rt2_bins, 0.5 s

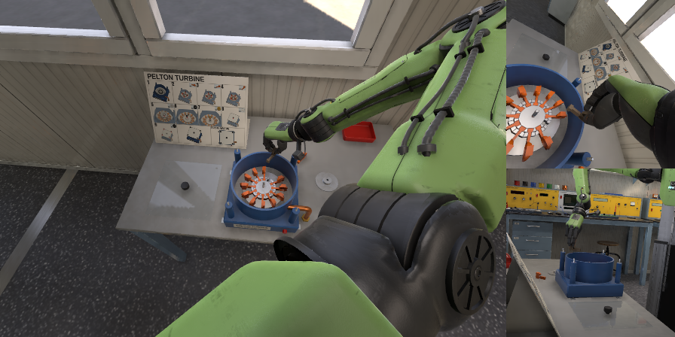R 415 -368 211, 8 -10 -99, 95 29 4, 7, tips 15 37 124, 24 58 125, 6 58 125, -10 42 56. Base. Head -37 57. Camera 106 -43 784, 43 -33 -84, -61 -80 0

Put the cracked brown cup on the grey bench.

0 147 101 135 131 119 123 255 128 128 128 128 128 128 128 128 128 128 128 128 128 128 128 128 128
